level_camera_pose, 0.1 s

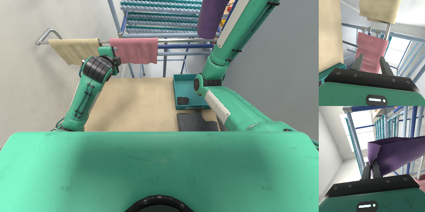R 228 65 533, -2 24 97, 0 97 -24, 8. L -217 356 473, -2 41 91, 0 -91 41, 50. Base. Head 0 62. Camera 830, 0 88 47, 100 0 0
R557516383498524597500597476008 L446589368498541591500409541050 B500500500 E500500

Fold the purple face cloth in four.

R555520379498524597500597476005
